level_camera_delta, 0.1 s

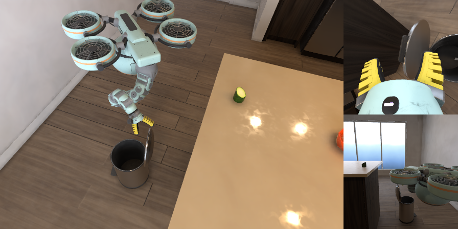R -114 1036 683, 54 71 -45, -84 48 -25, 74. Camera 1677, 3 79 61, 100 -4 0

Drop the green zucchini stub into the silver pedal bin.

R495492505500500500513
